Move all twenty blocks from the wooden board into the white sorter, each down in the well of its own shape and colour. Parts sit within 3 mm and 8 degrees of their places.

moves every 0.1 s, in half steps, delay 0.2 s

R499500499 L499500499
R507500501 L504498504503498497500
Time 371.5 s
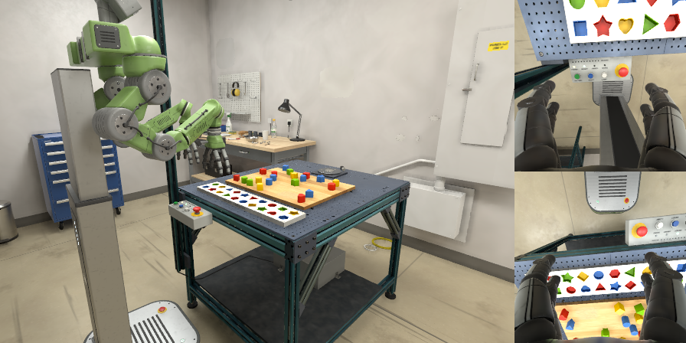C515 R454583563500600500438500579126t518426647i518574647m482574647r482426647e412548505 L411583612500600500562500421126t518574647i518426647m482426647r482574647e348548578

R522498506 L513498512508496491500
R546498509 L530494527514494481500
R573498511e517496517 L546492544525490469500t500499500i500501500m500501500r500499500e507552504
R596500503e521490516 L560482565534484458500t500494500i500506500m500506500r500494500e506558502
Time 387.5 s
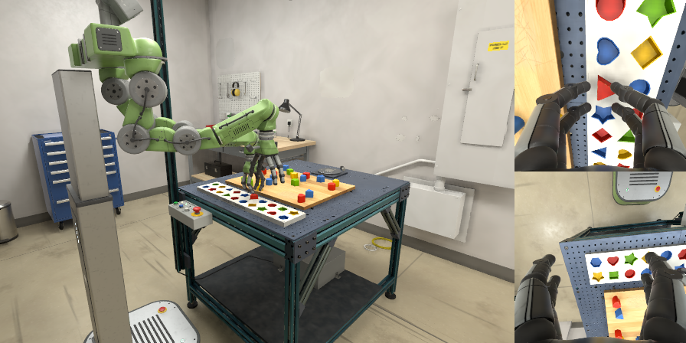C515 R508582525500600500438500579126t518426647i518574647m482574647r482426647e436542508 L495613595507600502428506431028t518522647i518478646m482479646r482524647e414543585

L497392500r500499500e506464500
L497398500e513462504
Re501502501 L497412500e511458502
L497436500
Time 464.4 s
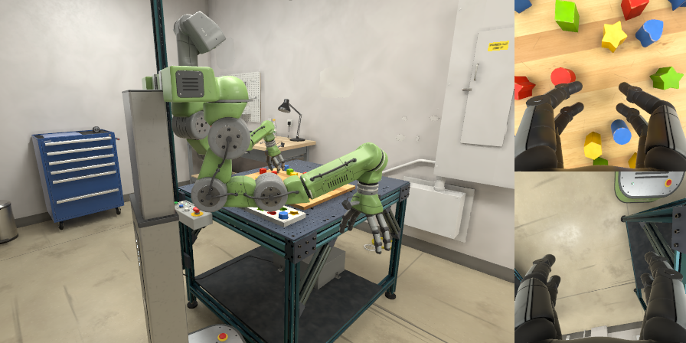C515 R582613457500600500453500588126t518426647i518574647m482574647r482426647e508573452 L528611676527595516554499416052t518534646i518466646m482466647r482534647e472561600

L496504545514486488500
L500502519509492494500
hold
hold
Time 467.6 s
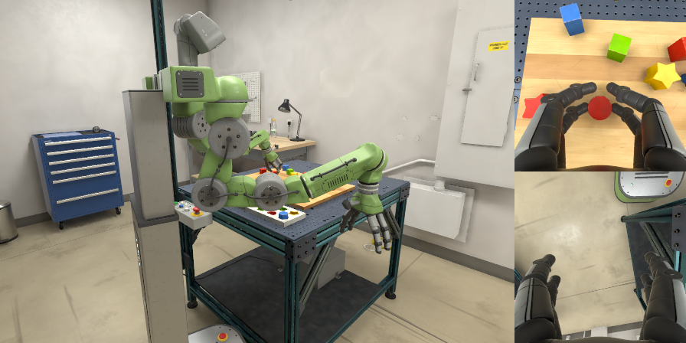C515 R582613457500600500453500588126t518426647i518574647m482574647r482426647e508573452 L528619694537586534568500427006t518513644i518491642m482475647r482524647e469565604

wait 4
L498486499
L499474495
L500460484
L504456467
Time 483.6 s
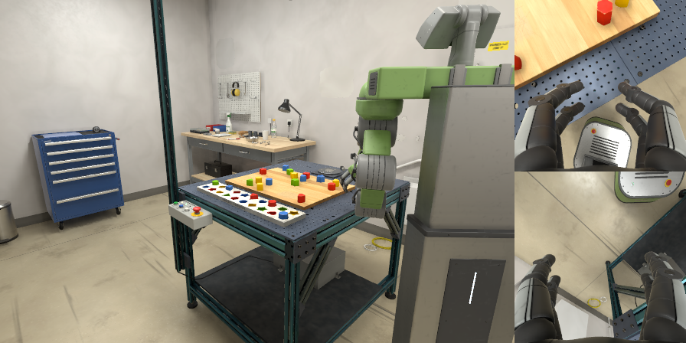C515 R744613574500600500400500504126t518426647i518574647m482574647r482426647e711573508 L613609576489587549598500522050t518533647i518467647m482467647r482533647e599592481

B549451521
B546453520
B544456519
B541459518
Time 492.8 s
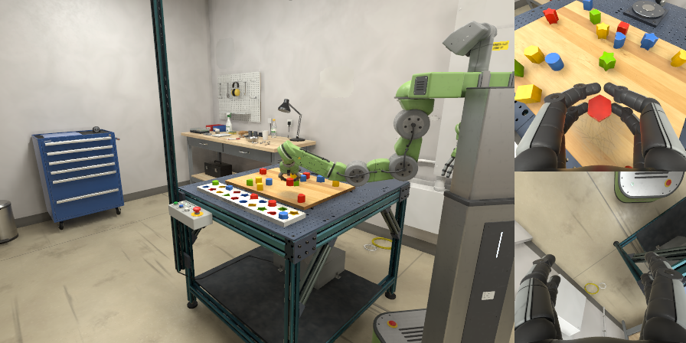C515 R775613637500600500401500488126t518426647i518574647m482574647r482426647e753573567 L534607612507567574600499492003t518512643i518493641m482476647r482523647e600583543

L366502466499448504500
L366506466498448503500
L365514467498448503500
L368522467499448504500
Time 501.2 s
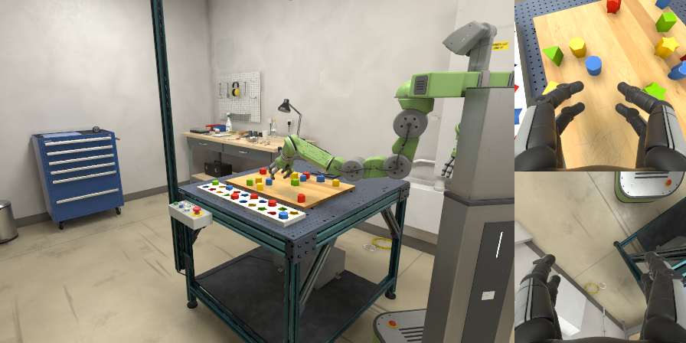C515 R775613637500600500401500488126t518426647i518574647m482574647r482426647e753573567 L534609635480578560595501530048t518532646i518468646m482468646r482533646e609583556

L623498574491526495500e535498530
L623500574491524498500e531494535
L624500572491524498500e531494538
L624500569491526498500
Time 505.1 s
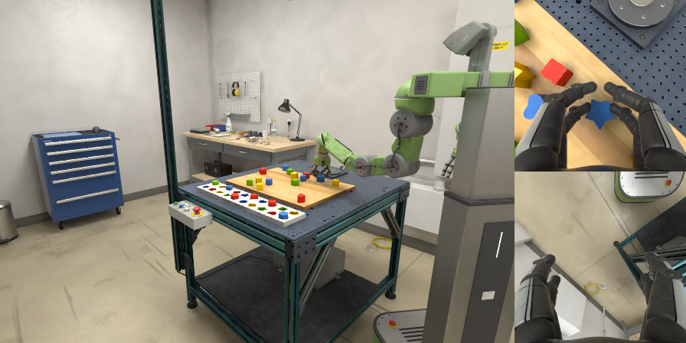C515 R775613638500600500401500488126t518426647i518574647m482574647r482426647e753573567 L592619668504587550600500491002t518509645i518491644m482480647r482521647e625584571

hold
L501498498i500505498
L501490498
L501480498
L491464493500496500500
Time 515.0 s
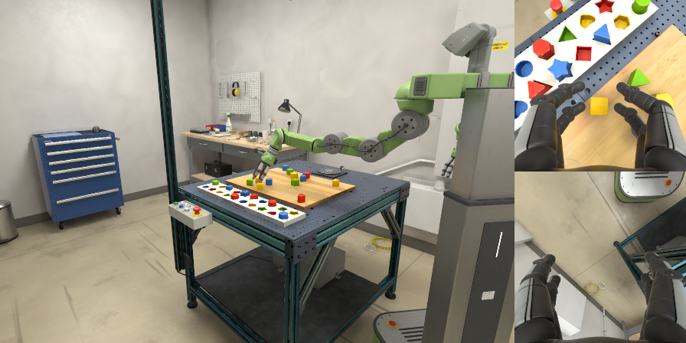C515 R775613637500600500401500488126t518426647i518574647m482574647r482426647e753573567 L499611628450586500501500600045t518531646i518470647m482469647r482530647e590557578

L502526497
L501524498
L501518498
L502512497t500498500i500504500m500503500r500496500
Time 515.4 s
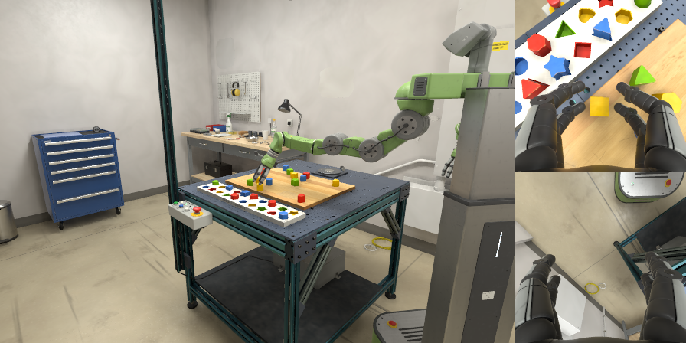C515 R775613637500600500401500488126t518426647i518574647m482574647r482426647e753573567 L499616628450586500501500600045t518531646i518470647m482469647r482530647e590559578

L502504497t500492500i500509500m500509500r500491500
L504502498t500488500i500513500m500512500r500487500
Lt500488500i500513500m500512500r500487500
Lt500490500i500506499m500502499r500499499
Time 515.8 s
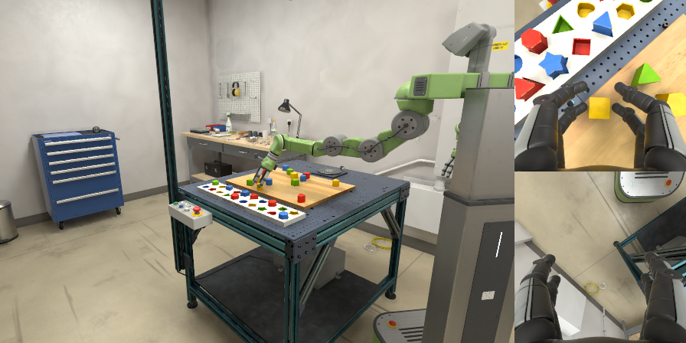C515 R775613637500600500401500488126t518426647i518574647m482574647r482426647e753573567 L499619628450586500501500600034t518526646i518475647m482474647r482525647e590560578

Lt500495500i500506500m500500499
Lt500500499i500503499m500506498r500493498
Lt500498498i500508497m500512497r500487497
Lt500494497i500512495m500518495r500481495
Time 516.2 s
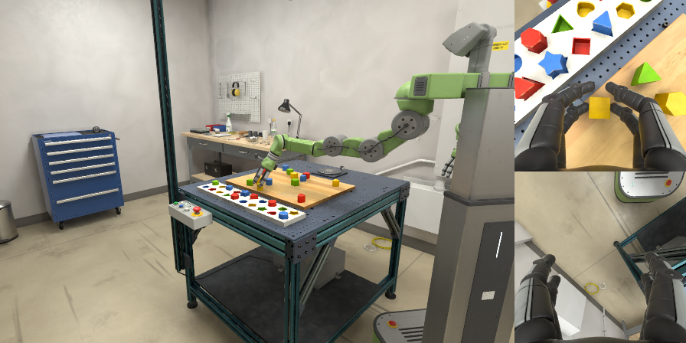C515 R775613637500600500401500488126t518426647i518574647m482574647r482426647e753573567 L499619628450586500501500600013t518515646i518486647m482476647r482523647e590560578

Lt500491497i500514494m500521494r500478493
Lm500521493
Li500505498r500479492
hold
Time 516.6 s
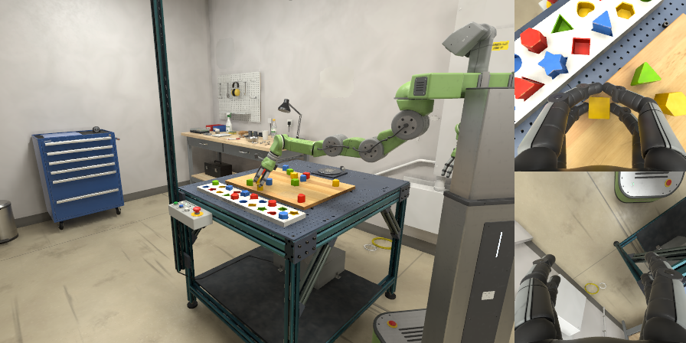C515 R775613637500600500401500488126t518426647i518574647m482574647r482426647e753573567 L499619628450586500501500600000t518509644i518496642m482477647r482521647e590560578

L501496498
L501488498
L501476496
L501462486
L499452469
L493454441501502498500
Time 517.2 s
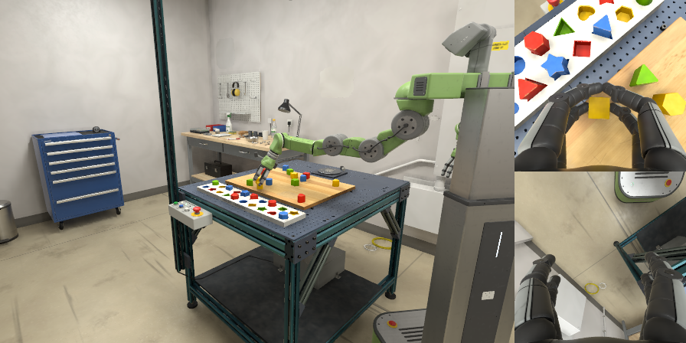C515 R775613638500600500401500488126t518426647i518574647m482574647r482426647e753573567 L499616628450586500501500600000t518509644i518496642m482477647r482521647e590560578

L487464413
L484484385
L480500367
L479514359500502500500
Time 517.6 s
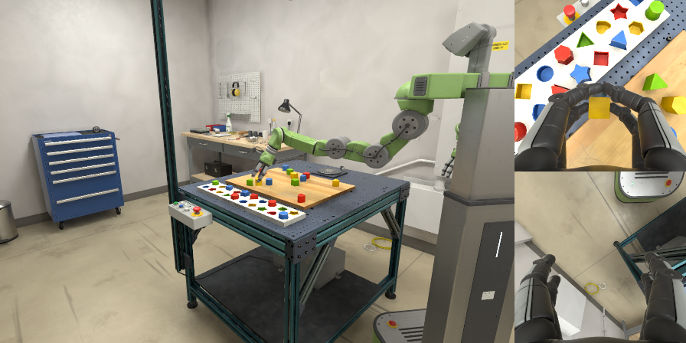C515 R775613637500600500401500488126t518426647i518574647m482574647r482426647e753573567 L496608611450587502502500600000t518509644i518496642m482477647r482521647e591563566

L481522360
L482528374
L485528394
L491522424
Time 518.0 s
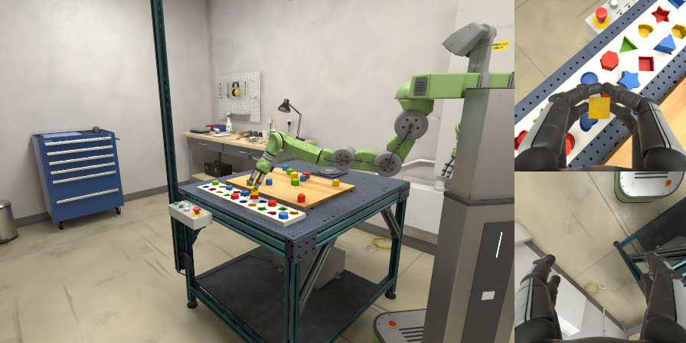C515 R775613637500600500401500488126t518426647i518574647m482574647r482426647e753573568 L492612582450587503504499600000t518509644i518496642m482477647r482521647e593572551

L494514452
L499506476
hold
hold
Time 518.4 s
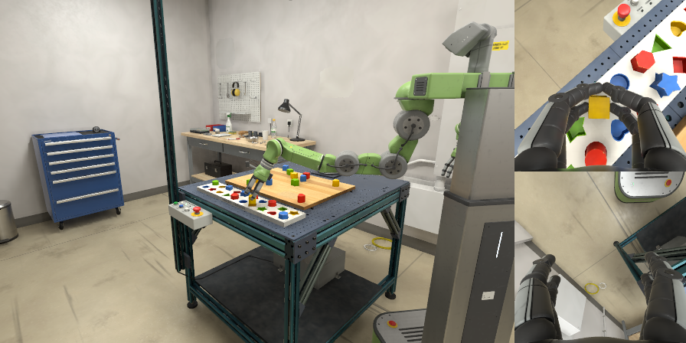C515 R775613637500600500401500488126t518426647i518574647m482574647r482426647e753573568 L490616571450587502503499600000t518509644i518496642m482477647r482521647e594574546

L501498498500502500500
hold
L502498497500500500500
hold
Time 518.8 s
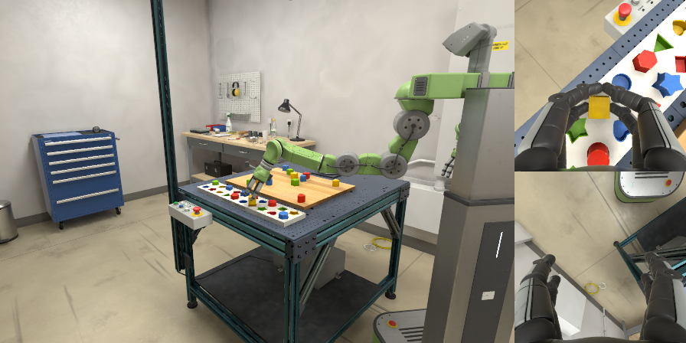C515 R775613637500600500401500488126t518426647i518574647m482574647r482426647e753573568 L490616571450587503504500600000t518509644i518496642m482477647r482521647e594574546

L503496500
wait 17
L501502498
L501506498
L503508500499500502500
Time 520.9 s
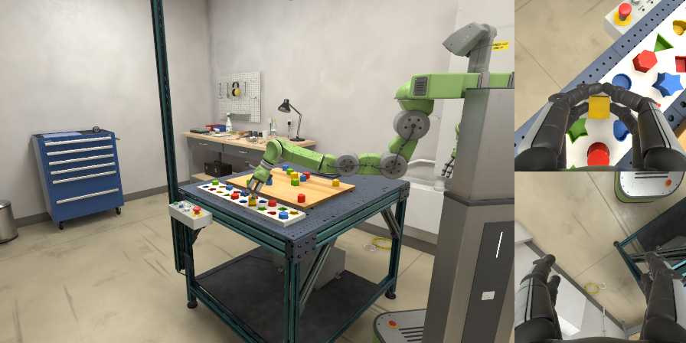C515 R775613637500600500401500488126t518426647i518574647m482574647r482426647e753573568 L490616571450587502504500600000t518509644i518496642m482477647r482521647e594574546

L503508500
L501510498
L502510497
L502512497t500501500i500499500m500516495r500485495
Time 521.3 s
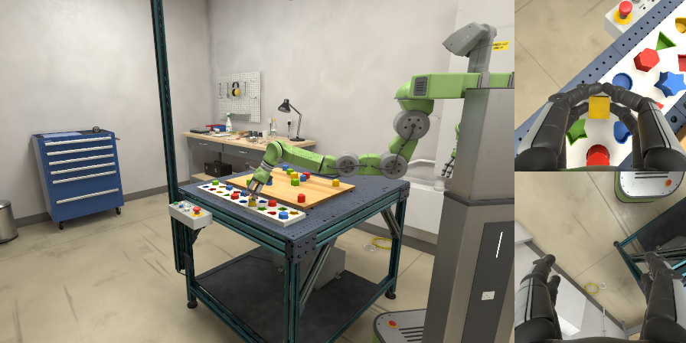C515 R775613637500600500401500488126t518426647i518574647m482574647r482426647e753573568 L490619571450586502504500600000t518509644i518496642m482477647r482521647e594575546

L503512500t500509502i500489503m500507498r500495498
L503510500t500513503i500482504m500501499r500501499
L503506500t500512502i500483503m500500499r500502499
hold
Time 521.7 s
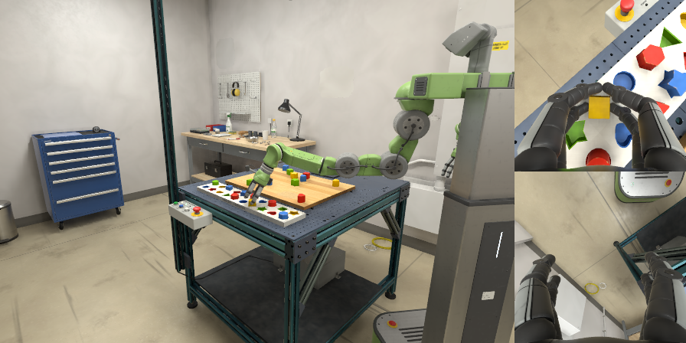C515 R775613637500600500401500488126t518426647i518574647m482574647r482426647e753573568 L490622571450586502504500600007t518514645i518491644m482477647r482522647e594576546

hold
L502498497
hold
L501498498m500502500
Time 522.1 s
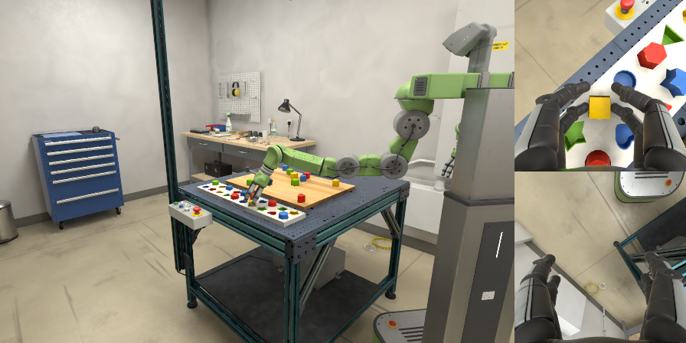C515 R775613637500600500401500488126t518426647i518574647m482574647r482426647e753573568 L490622571450586502504500600030t518523646i518477646m482476646r482524647e594577546

Lr500498499
Lt500506500i500493500m500494500r500506499
Lt500507500i500492500m500492500r500508500
hold
Lm500497500r500503500
L501492498
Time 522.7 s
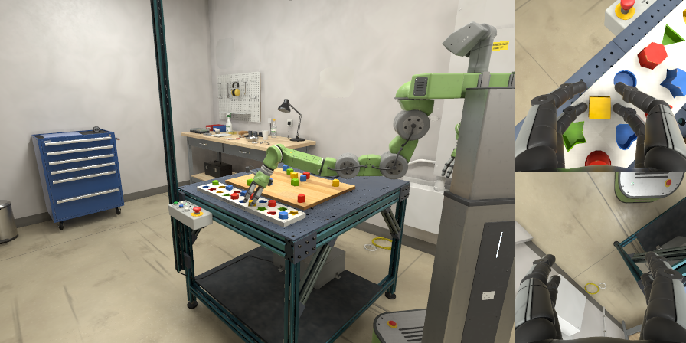C515 R775613637500600500401500488126t518426647i518574647m482574647r482426647e753573568 L490623571450586502504500600042t518529646i518471646m482471647r482530646e594577546

L501482498
L503466500
L506454502
L510450516500504500500
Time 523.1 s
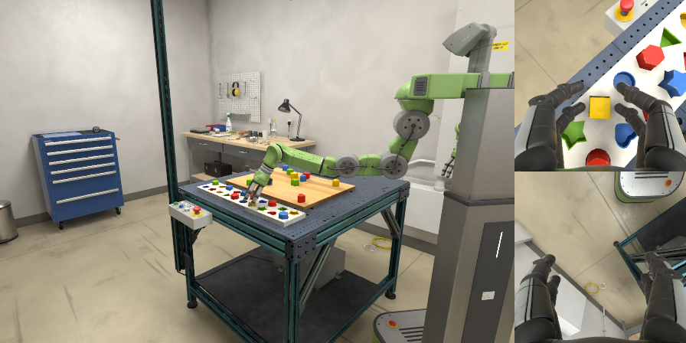C515 R775613637500600500401500488126t518426647i518574647m482574647r482426647e753573568 L490620571450586502504500600045t518530646i518469646m482469647r482531646e594576546

L519456538500508503500
L530468565502514504500
L542484589501522506500
L550492608501526508500
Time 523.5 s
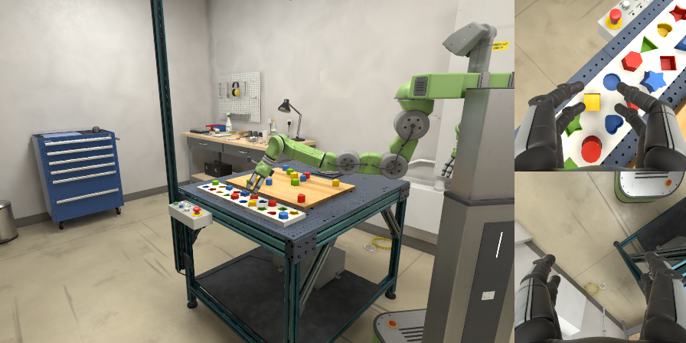C515 R775613637500600500401500488126t518426647i518574647m482574647r482426647e753574568 L493611579448586505510500600045t518530646i518469646m482469647r482531646e596573549

L554498616502528507500
L555498620502528507500
L555498620502528507500
L557498619504528508500
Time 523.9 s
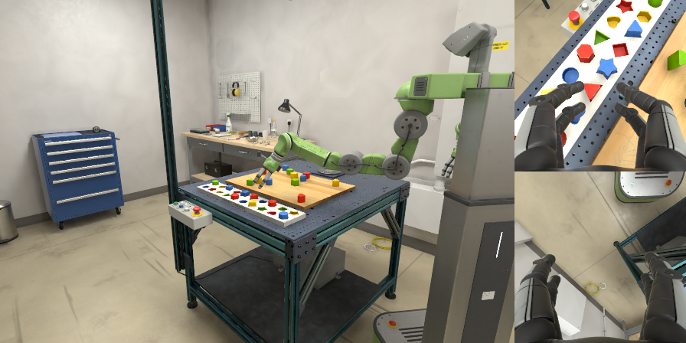C515 R775613637500600500401500488126t518426647i518574647m482574647r482426647e753573568 L504610604446583516529501596045t518530646i518469646m482469647r482531646e603576555

L555498617505530507500
L555498617505530507500
L554496619507528508500
L555498620507528508500
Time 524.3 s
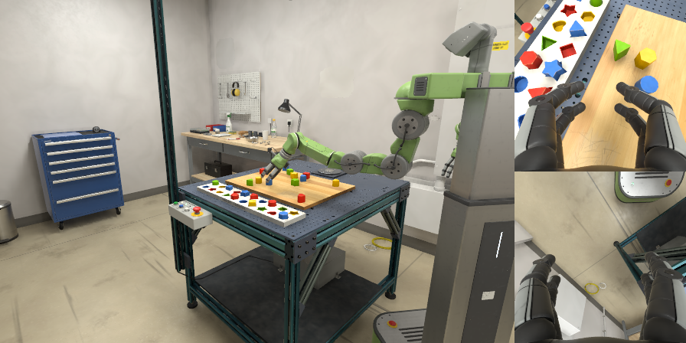C515 R775613637500600500401500488126t518426647i518574647m482574647r482426647e753573568 L514610626446580527546501589045t518530646i518469646m482469647r482531646e606576561

L555498617506530505500
L555496617506530505500
L555496617508530506500
L554498616508528506500
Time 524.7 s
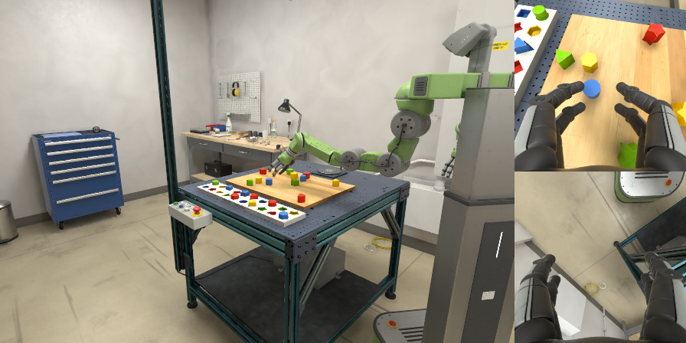C515 R775613637500600500401500488126t518426647i518574647m482574647r482426647e753573567 L526610653450576541564500577045t518530646i518469646m482469647r482531646e609575569

L554496616508528506500
L554496616508530506500
L554496616509530505500
L550498608508528503500
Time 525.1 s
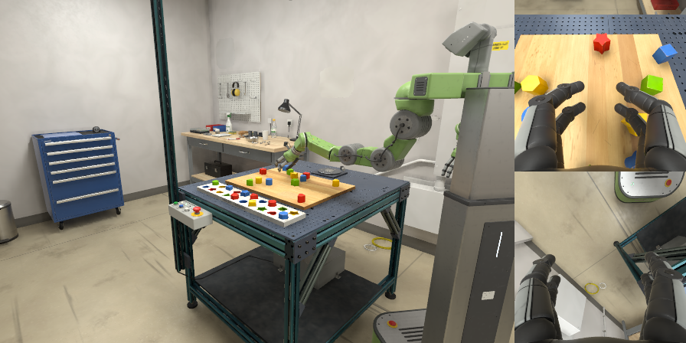C515 R775613637500600500401500488126t518426647i518574647m482574647r482426647e753573567 L539610682458571556580501560045t518530646i518469646m482469647r482531646e609570583

L544498596508524503500
L533500572508518503500
L521502545506512502500
L513502523503508500500
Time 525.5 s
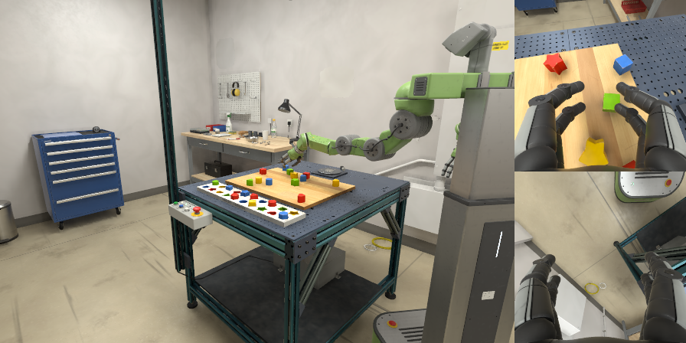C515 R775613638500600500401500488126t518426647i518574647m482574647r482426647e753573567 L549610703466568565589500545045t518530646i518469646m482469647r482531646e609561595

hold
hold
hold
hold
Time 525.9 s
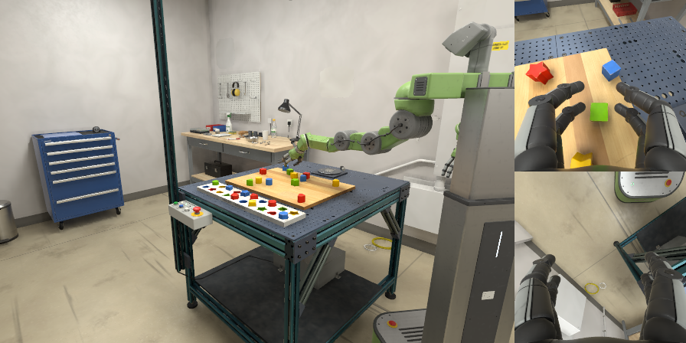C515 R775613637500600500401500488126t518426647i518574647m482574647r482426647e753573567 L550611707469567567591500542045t518530646i518469646m482469647r482531646e608558597

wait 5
L501498496
hold
hold
hold
L504508495
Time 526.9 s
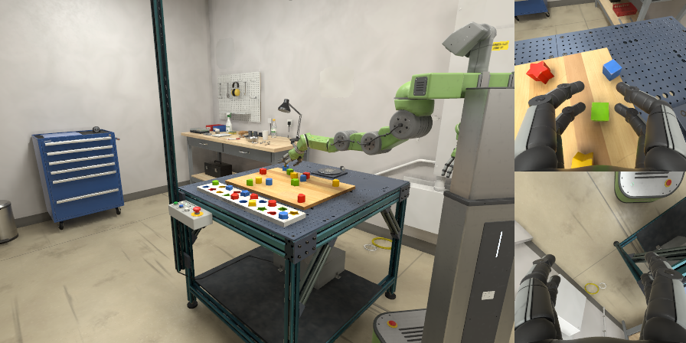C515 R775613637500600500401500488126t518426647i518574647m482574647r482426647e753573567 L550611706469567567591500542045t518530646i518469646m482469647r482531646e608558597

L505520494502500501500
L505526494
L504524495
L502516497
L502512497t500498500i500502500m500503500r500498500
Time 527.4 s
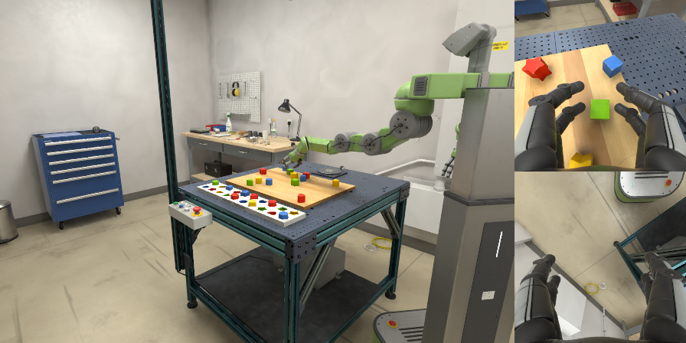C515 R775613637500600500401500488126t518426647i518574647m482574647r482426647e753573567 L551615706469567568591500542045t518530646i518469646m482469647r482531646e608560597

L502504497t500492500i500508500m500508500r500492500
L501502496t500489500i500511500m500512500r500489500
Lt500489500i500511500m500512500r500489500
Lt500490500i500511500m500511500r500489500
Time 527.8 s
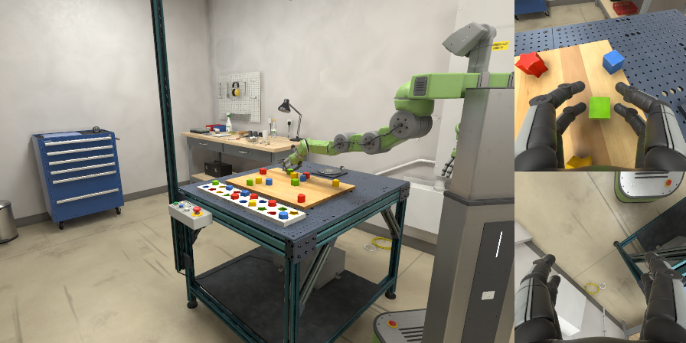C515 R775613637500600500401500488126t518426647i518574647m482574647r482426647e753573567 L551618706469567568591500542036t518525646i518473646m482474647r482527646e608561597

Lt500500499i500501499m500504498r500497499
Lt500499499i500504498m500509496r500492497
Lt500496497i500508495m500515493r500485494
L502498497t500493497i500511496m500517494r500483494
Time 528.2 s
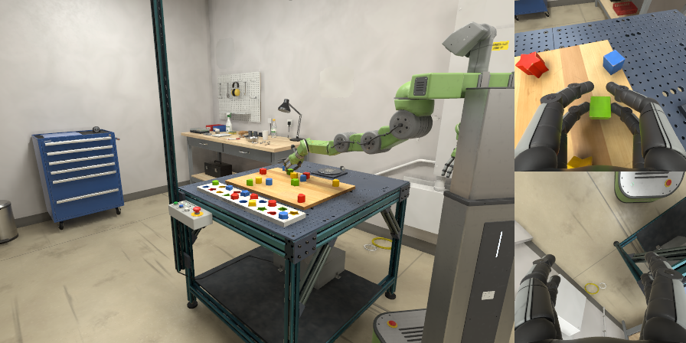C515 R775613637500600500401500488126t518426647i518574647m482574647r482426647e753573567 L550618706468567568591500542018t518517646i518482646m482478648r482524647e608560598

Li500508497
Lt500498499i500503499m500516494
hold
hold
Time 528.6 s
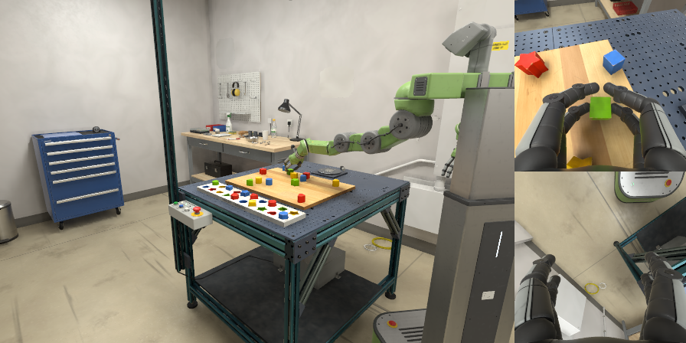C515 R775613637500600500401500488126t518426647i518574647m482574647r482426647e753573567 L550618706468567568591500542002t518511643i518493641m482479646r482523646e608560598

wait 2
L502496497
L504486495
L502474494
L501460493
L500452487
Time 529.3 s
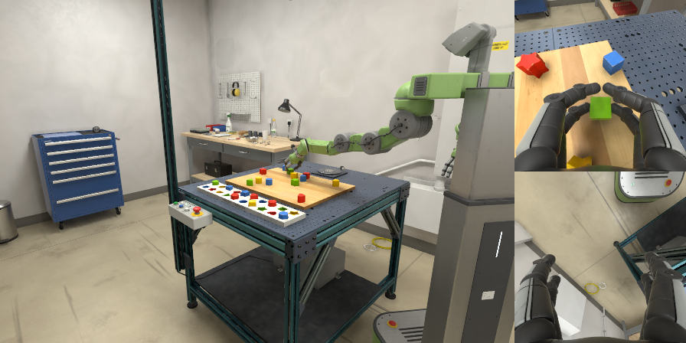C515 R775613638500600500401500488126t518426647i518574647m482574647r482426647e753573567 L551617706468567568591500542002t518511643i518493641m482479646r482523646e608560597

L498456468500498500500e508526473
L493468441500496500500
L487482410500494500500
L484492388500494500500
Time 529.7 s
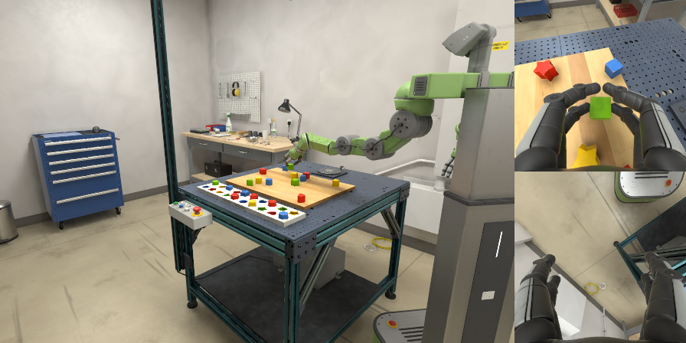C515 R775613638500600500401500488126t518426647i518574647m482574647r482426647e753573567 L550608700467567567590500544002t518511643i518493641m482479646r482523646e610566591

L481498373500492500500
L480500367500492500500
L480502364498492499500
L479502366498492499500
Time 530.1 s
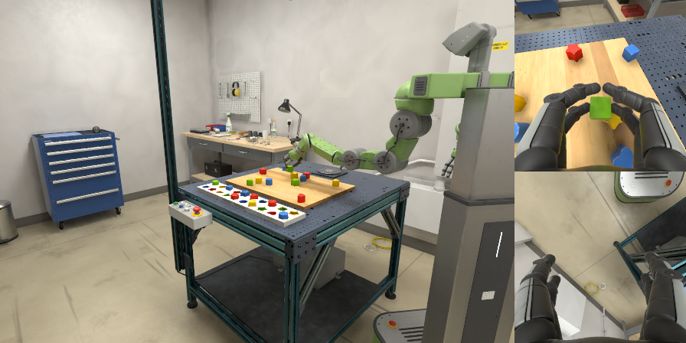C515 R775613637500600500401500488126t518426647i518574647m482574647r482426647e753573567 L546606678464566566588500548002t518511643i518493641m482479646r482523646e613576577

L479500366498492499500
L479500366498492499500
L479500366500492500500
L479500366499492502500
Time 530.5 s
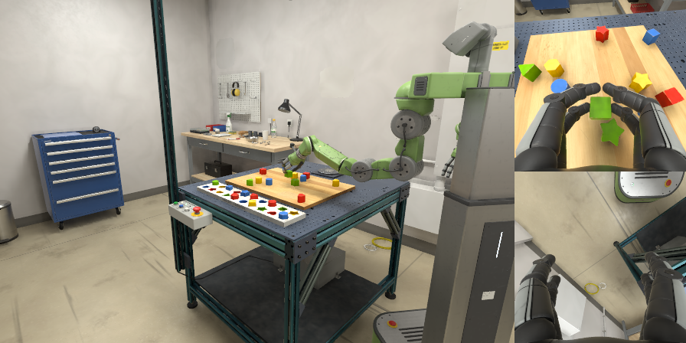C515 R775613637500600500401500488126t518426647i518574647m482574647r482426647e753573567 L542607649461566564585500553002t518511643i518493641m482479646r482523646e618585559

L479500366498492499500
L479500366498492499500
L479502366498490499500
L479502366498490499500
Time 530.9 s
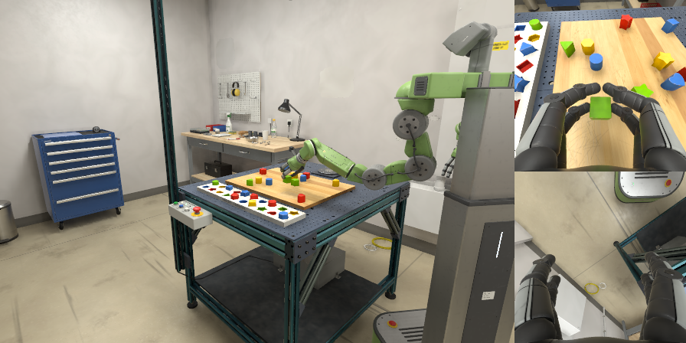C515 R775613637500600500401500488126t518426647i518574647m482574647r482426647e753573568 L536606617457566561581500558002t518511643i518492641m482479646r482523646e626589542

L479504366500492500500
L478508363499492502500e518510468
L480518364497492500500e515512474
L480526367498492499500e510510477
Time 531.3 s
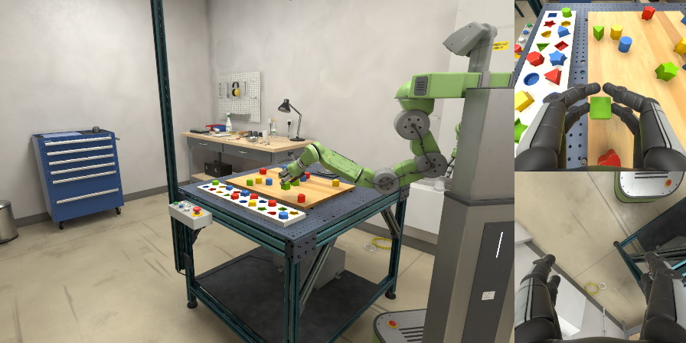C515 R775613637500600500401500488126t518426647i518574647m482574647r482426647e753573568 L532607593453566559578500562002t518511643i518492641m482479646r482523646e630590535

L480532380500492500500e506508482
L482532400500492500500e501508486
L487524429e500506490
L493516454e498504493
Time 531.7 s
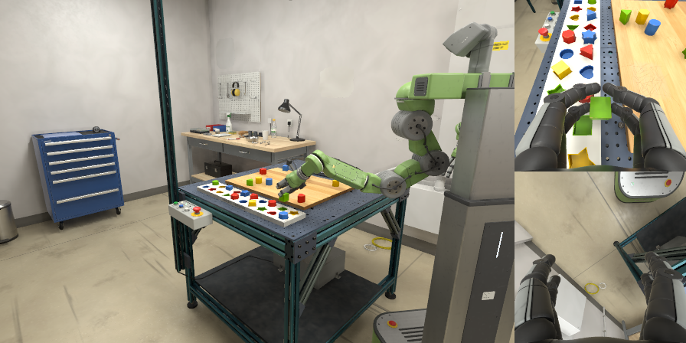C515 R775613637500600500401500489126t518426647i518574647m482574647r482426647e753574568 L528613564450566556574500567002t518511643i518492641m482479646r482523646e633593529

L497508478
L501502493498498499500
hold
hold
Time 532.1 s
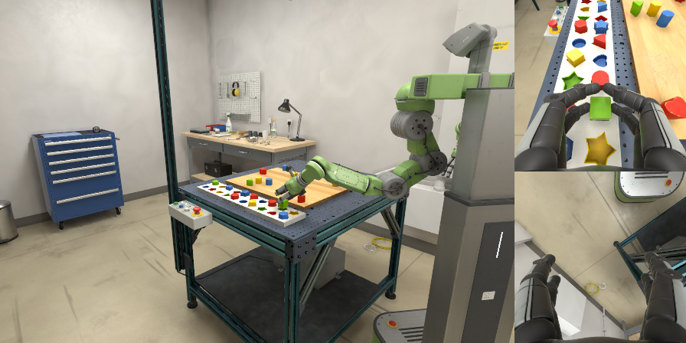C515 R775613637500600500401500488126t518426647i518574647m482574647r482426647e753574568 L526615558450567555574500568002t518511643i518492641m482479646r482523646e632593528

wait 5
L501500498
hold
hold
hold
hold
